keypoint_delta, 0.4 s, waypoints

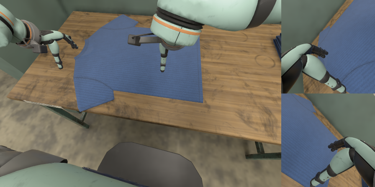R 65 288 286, 0 100 -1, 24 1 97, 81, tips 13 -10 103, 18 89 104, 3 90 105. L -269 308 325, 0 100 -1, -24 -1 -97, 81, tips 13 10 103, 18 -89 104, 3 -89 105. Base. Head 14 52. Camera 512, -4 88 48, 100 4 0

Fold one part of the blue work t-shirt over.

R496497495500501501500500501 L496499495501500502501499502 E500500
